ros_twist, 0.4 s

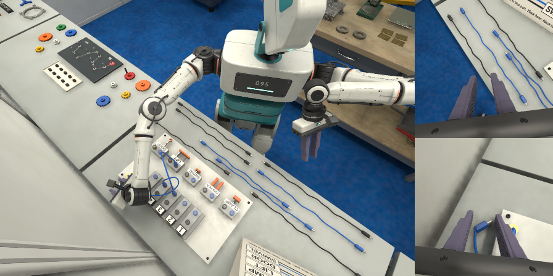R 553 -526 874, -22 -68 -70, -95 31 0, 44. L 342 220 1057, 39 28 -88, 57 -82 0, 28. Base. Camera 737 -93 1767, -48 -9 -87, -19 98 0

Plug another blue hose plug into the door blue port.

right_twist: {linear: {x: 0.009, y: -0.004, z: 0.001}, angular: {x: 0.00, y: 0.00, z: 0.00}}
right_gripper: {position: 0.030}
left_twist: {linear: {x: 0.000, y: 0.000, z: 0.000}, angular: {x: 0.00, y: 0.00, z: 0.00}}
left_gripper: {position: 0.028}
cmd_vel: {linear: {x: 0.000, y: 0.000}, angular: {z: 0.000}}
